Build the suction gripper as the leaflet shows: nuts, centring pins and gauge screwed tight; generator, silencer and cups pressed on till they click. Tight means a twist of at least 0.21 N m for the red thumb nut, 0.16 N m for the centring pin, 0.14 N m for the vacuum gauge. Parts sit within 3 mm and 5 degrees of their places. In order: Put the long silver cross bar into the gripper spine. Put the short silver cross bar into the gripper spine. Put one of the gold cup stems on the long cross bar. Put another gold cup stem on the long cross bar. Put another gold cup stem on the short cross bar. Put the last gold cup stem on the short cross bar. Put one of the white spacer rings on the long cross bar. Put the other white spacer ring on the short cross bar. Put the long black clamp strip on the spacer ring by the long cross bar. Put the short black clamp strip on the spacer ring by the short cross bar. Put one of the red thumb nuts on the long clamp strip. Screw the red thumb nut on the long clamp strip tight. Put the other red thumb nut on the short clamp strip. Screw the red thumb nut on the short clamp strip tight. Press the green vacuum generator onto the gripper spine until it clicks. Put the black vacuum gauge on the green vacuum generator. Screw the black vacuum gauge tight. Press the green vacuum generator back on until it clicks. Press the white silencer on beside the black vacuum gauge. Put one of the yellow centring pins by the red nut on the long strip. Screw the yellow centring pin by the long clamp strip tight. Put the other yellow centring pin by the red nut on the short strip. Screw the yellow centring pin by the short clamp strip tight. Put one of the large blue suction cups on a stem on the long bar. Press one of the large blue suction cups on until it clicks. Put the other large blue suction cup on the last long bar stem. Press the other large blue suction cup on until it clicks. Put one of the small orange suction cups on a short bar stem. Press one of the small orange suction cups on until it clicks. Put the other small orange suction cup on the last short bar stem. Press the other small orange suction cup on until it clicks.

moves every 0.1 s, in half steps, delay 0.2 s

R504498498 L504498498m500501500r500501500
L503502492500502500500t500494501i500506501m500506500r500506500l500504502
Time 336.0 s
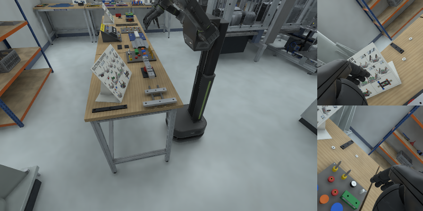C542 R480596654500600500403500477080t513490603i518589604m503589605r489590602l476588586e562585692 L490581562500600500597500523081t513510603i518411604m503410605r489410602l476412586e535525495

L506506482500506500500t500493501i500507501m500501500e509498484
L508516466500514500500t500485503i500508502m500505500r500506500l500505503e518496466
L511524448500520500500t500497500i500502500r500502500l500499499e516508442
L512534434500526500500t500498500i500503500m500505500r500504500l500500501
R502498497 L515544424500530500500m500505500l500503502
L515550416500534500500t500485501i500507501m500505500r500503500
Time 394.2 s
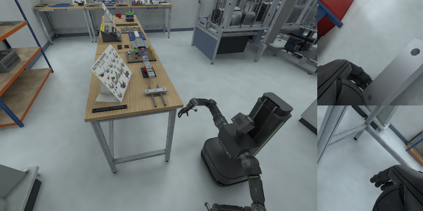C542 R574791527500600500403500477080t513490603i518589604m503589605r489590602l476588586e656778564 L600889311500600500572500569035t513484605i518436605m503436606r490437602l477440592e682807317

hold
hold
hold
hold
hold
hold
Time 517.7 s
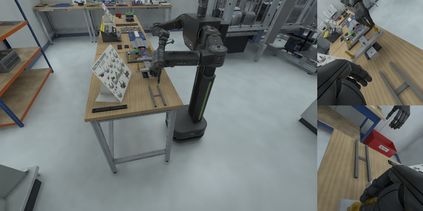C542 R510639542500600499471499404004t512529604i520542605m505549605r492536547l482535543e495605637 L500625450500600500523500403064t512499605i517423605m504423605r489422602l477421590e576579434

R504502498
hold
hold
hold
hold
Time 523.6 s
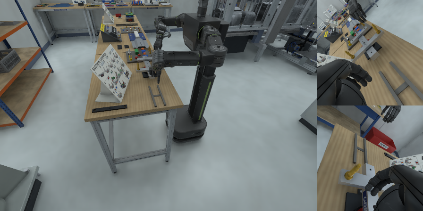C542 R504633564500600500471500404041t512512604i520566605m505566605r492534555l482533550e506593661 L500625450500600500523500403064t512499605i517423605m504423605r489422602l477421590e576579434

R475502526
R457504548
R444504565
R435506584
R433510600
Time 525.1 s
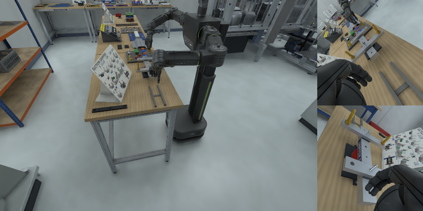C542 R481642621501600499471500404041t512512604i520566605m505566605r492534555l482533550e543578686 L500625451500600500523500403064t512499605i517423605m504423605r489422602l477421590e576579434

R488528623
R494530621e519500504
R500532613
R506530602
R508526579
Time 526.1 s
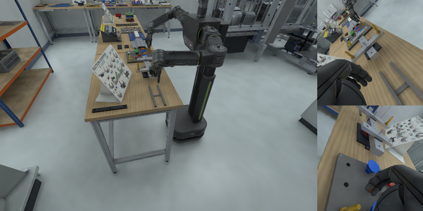C542 R480653660500600500471500404041t512512604i520566605m505566605r492534555l482533550e550577688 L500625451500600500523500403064t512499605i517423605m504423605r489422602l477421590e576579434

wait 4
R502500497
hold
hold
hold
R503504500
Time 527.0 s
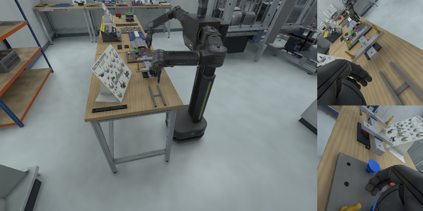C542 R480653659500600500471500404041t512512604i520566605m505566605r492534555l482533550e550577688 L500625451500600500523500403064t512499605i517423605m504423605r489422602l477421590e576579434

R504508501
R503516502
R503522502499498502500
R502528501
R503530500
R502530501500500500500
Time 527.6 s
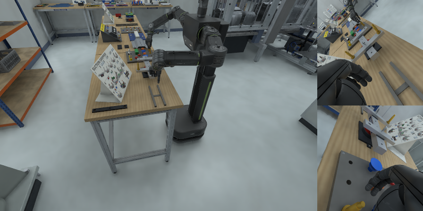C542 R480657660500600499472499404041t512512604i520566605m505566605r492534555l482533550e548578687 L500625451500600500523500403064t512499605i517423605m504423605r489422602l477421590e576579434

R503528502
R502522501
R503518500
hold
hold
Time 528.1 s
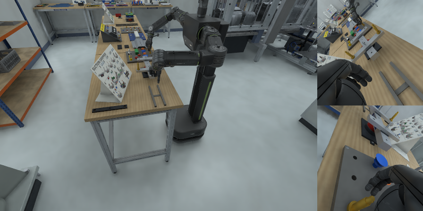C542 R480662660500600499472499404041t512512604i520566605m505566605r492534555l482533550e546579687 L500625451500600500523500403064t512499605i517423605m504423605r489422602l477421590e576579434

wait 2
Rt500505500i500495500m500495500
hold
Rt500505500
Rt500504500i500496500m500496500
Rt500504500i500496500m500496500
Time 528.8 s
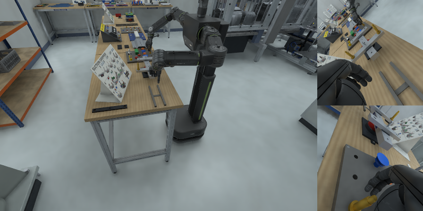C542 R480663660500600499472500404033t513516604i520562605m505562605r492534555l482533550e546579687 L500625451500600500523500403064t512499605i517423605m504423605r489422602l477421590e576579434

Rt500504500i500496500m500496500
Rt500504500i500496500m500495500
Rt500504500i500496500m500496500
Rt500504500i500496500m500496500
Rt500504500i500496500m500495500
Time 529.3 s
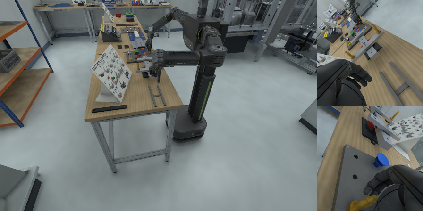C542 R480663660500600499472500404022t513522605i520556605m505556605r492534555l482533550e546579687 L500625451500600500523500403064t512499605i517423605m504423605r489422602l477421590e576579434

Rt500504500i500496500
Rt500504500i500496500m500495500
Rt500505500i500496500m500495500
Rt500505500i500496500m500495500
Rt500500499i500496500m500495500
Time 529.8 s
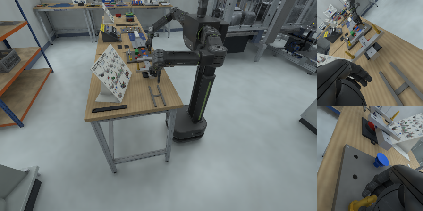C542 R480663660500600499472500404010t513527605i520551605m505549605r492534555l482533550e546579687 L500625451500600500523500403064t512499605i517423605m504423605r489422602l477421590e576579434

Rt500505498i499499499m500499499
Rt501510497i499498499m500497498r500500499l500500499
Rt501515495i499497498m500497497r500500497l500500498
Rt501513496i499495498m499495497
Ri499494498l501500498
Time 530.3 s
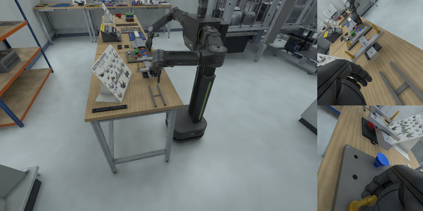C542 R480663660500600499472500404007t513529604i520550605m505547605r492534555l482533549e546579687 L500625451500600500523500403064t512499605i517423605m504423605r489422602l477421590e576579434

Rt501510497i499493498r500500498l501500498
Rm500495498r500500498
hold
Ri498493498r500500498l500500498
hold
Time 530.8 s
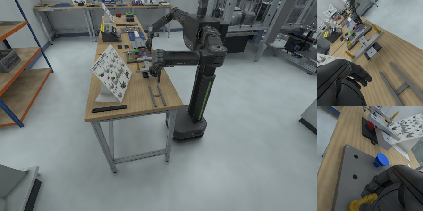C542 R480663660500600499472500404005t513530604i521549605m505546604r492534551l483533546e546579687 L500625451500600500523500403064t512499605i517423605m504423605r489422602l477421590e576579434

hold
Rt500511496r499501498l500501498
hold
hold
hold
R502496501t500510497m500496498r500501499l500501499
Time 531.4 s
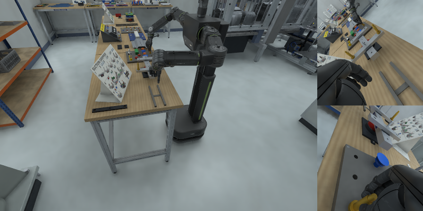C542 R480663660500600499472499404005t513530604i520549605m505546605r491535548l482534543e546579687 L500625451500600500523500403064t512499605i517423605m504423605r489422602l477421590e576579434

R502492501
R501488498
R502486497
R503484500
R503482500
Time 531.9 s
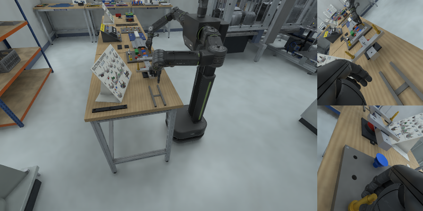C542 R480662660500600499472499404006t513529604i520549605m505546605r492535547l482535542e546579687 L500625451500600500523500403064t512499605i517423605m504423605r489422602l477421590e576579434

hold
hold
hold
hold
R501482496
R499464492
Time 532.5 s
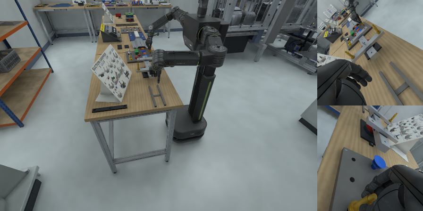C542 R480660660500600500472500404006t513529604i520549605m505546605r492535547l482535542e547578687 L500625451500600500523500403064t512499605i517423605m504423605r489422602l477421590e576579434

R496442485
R492432477
R488430463
R480438450
R472452434
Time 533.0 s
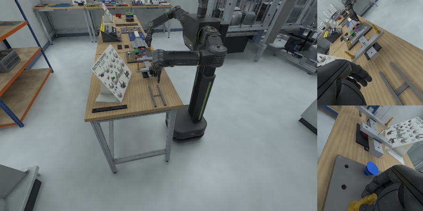C542 R478649656500600500472500404006t513530604i520549605m505546605r492535547l482535542e550576688 L500625451500600500523500403064t512499605i517423605m504423605r489422602l477421590e576579434

R467462418t499510497i498493497m500497499r500501500
R463472402
R462476394
R463478390
R466476389e432524477
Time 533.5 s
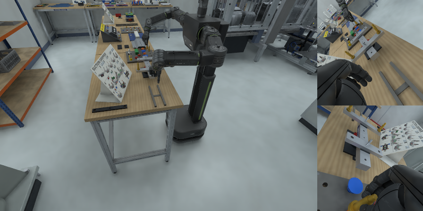C542 R471641638500600500472500404006t512529604i519549605m505547605r492536547l482535542e542579686 L500625451500600500523500403064t512499605i517423605m504423605r489422602l477421590e576579434

R466474395e430520473
R467472398e431516468
R468474399
R470476400
R474478398
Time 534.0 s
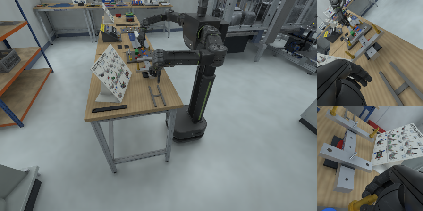C542 R463636615500600500472500404006t512529604i519549605m505547605r492536547l482535542e528584680 L500625451500600500523500403064t512499605i517423605m504423605r489422602l477421590e576578434

R476482395
R482490391t502511496e431512448
R488498393
R495506406
R503512422496500502500
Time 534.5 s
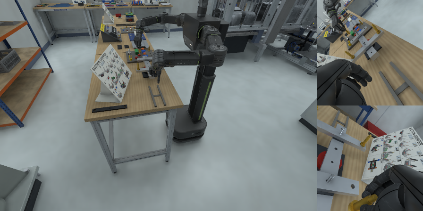C542 R457633592500600500472500404006t512530604i519549605m505547605r492536547l482535542e512587669 L500625451500600500523500403064t512499605i517423605m504423605r489422602l477421590e576579434

R507524448
R507530470t501510497i499492497
R506524489
hold
hold
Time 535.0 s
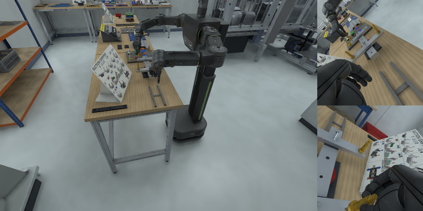C542 R458638581500600498472498404006t512530604i520549605m505547605r492536547l482535542e507590664 L500625451500600500523500403064t512499605i517423605m504423605r489422602l477421590e576579434

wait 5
R503500502
hold
hold
R502498501
hold
hold
R503498502498500503500
R502500504496500505500
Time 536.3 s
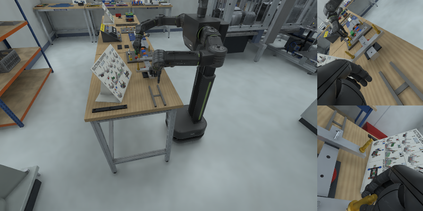C542 R458638581500600498472498404006t512530604i520549605m505547605r492536547l482535542e507591664 L500625451500600500523500403064t512499605i517423605m504423605r489422602l477421590e576579434

R505502504496500505500
R503504502
R504504501
R502506501
R502506501
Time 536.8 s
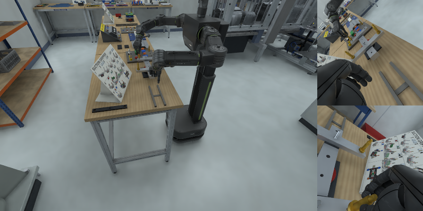C542 R458639581497600496472496404006t512530604i520549605m505547605r492536547l482535542e508591665 L500625451500600500523500403064t512499605i517423605m504423605r489422602l477421590e576579434

R502508501
R502508501
R503506502
R503506502
R503506502
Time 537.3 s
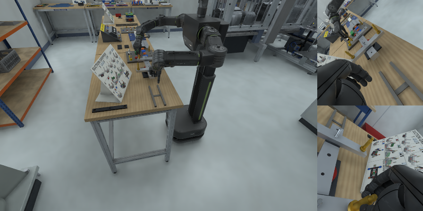C542 R458641581497600496472496404006t512530604i520549605m505547605r492536547l482535542e508592665 L500625451500600500523500403064t512499605i517423605m504423605r489422602l477421590e576579434

R502508501
R502508501
R502508501
R503508502t502510497m500496498
hold
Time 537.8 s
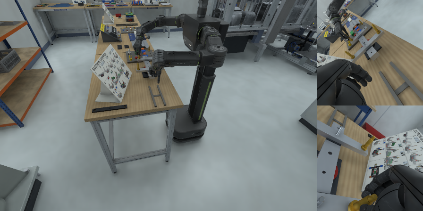C542 R458643581497600496472496404006t512530604i520549605m505547605r492536547l482535542e508592665 L500625451500600500523500403064t512499605i517423605m504423605r489422602l477421590e576579434

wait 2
Rt501508498i499494498m500497499
Rt500503499i500498499m500499499
Rt500499500i500501500m500501500
Rt500499500i500502500m500502500
Rt500498500i500502500m500502500
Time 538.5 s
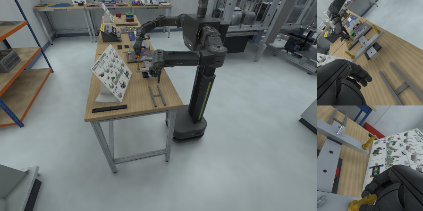C542 R458643581497600496472496404008t512528604i520550605m505547605r492536547l482535542e508593665 L500625451500600500523500403064t512499605i517423605m504423605r489422602l477421590e576579434

Rt500498500i500502500m500503500
Rt500494500i500505500m500508500r500499501l500499501
Rt500489500i500511500m500513500r500500503l500499503
Rt500487500i500514500m500515500r500498505l500499505
Ri500510500r500499503l500499504
Rr500498503
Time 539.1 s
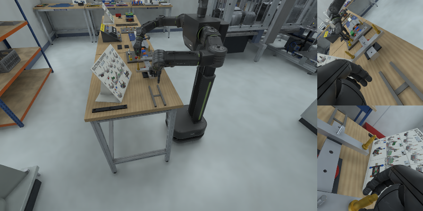C542 R458643581497600496472496404030t512518605i520561605m505560605r492535550l482534545e508593665 L500625451500600500523500403064t512499605i517423605m504423605r489422602l477421590e576579434

Rr500499503l500500501
Rl500500501
Rl500500501
Rr500500502l501499502
hold
hold
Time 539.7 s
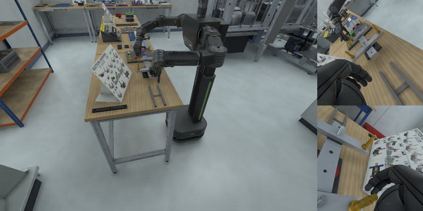C542 R458643581497600496472496404040t512513604i520566605m505566605r492533556l482532550e508593665 L500625451500600500523500403064t512499605i517423605m504423605r489422602l477421590e576579434

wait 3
R502482501501502498500
R501466498504502498500
R501448498505502496500
R503442502506500495500
R506454519
R511474546
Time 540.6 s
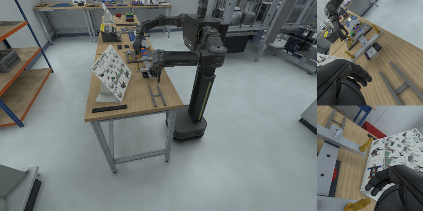C542 R458636581499600499471499404040t512513604i520566605m505566605r492533556l482532550e507590664 L500625451500600500523500403064t512499605i517423605m504423605r489422602l477421590e576579434

R517490580e547482548
R523496610e567478560
R526496622
R525496624
R524500615
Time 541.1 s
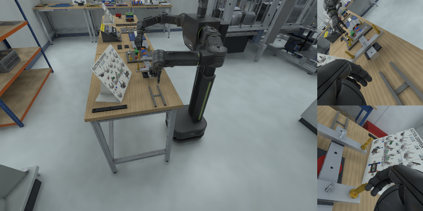C542 R461633598500600500471500404040t512513604i520566605m505566605r492533556l482532550e518586674 L500625451500600500523500403064t512499605i517423605m504423605r489422602l477421590e576579434

R521502608
R519508604
R519514604
R520518603
R522520601
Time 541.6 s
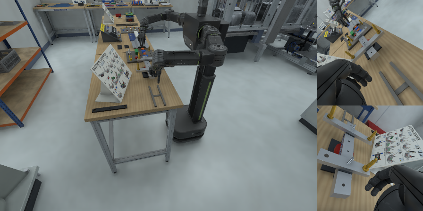C542 R466634621500600500471500404040t512513604i520566605m505566605r492533556l482532550e533581683 L500625451500600500523500403064t512499605i517423605m504423605r489422602l477421590e576578434

R523522600
R521522598e540492513
R521524598
R521524598
R521526598
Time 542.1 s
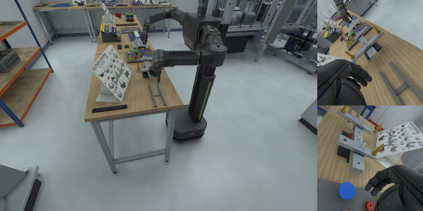C542 R470639643500600500471500404040t512513604i520566605m505566605r492533556l482532550e543578686 L500625451500600500523500403064t512499605i517423605m504423605r489422602l477421590e576579434

R520530597
R518536596
R517540590
R518542583
R516542575
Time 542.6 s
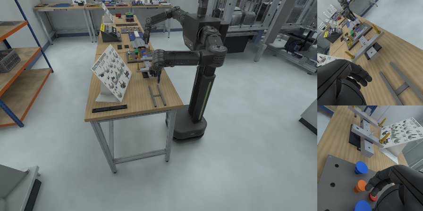C542 R474646664500600499471499404040t512513604i520566605m505566605r492533556l482532550e547577687 L500625451500600500523500403064t512499605i517423605m504423605r489422602l477421590e576579434

R514534558
R510524540
R507514520
hold
R503500502
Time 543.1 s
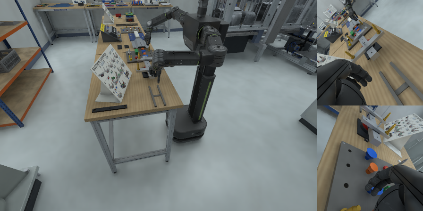C542 R476653676500600500472500404040t512513604i520566605m505566605r492533556l482532550e546578687 L500625451500600500523500403064t512499605i517423605m504423605r489422602l477421590e576579434

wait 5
R501498498
R501498496
hold
hold
hold
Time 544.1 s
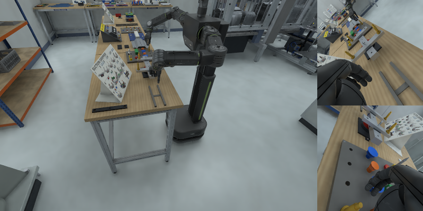C542 R476653676500600500471500404040t512513604i520566605m505566605r492533556l482532550e546578687 L500625451500600500523500403064t512499605i517423605m504423605r489422602l477421590e576579434

R503504500
R504512501
R503522502
R503528502
R503534502
R503536500
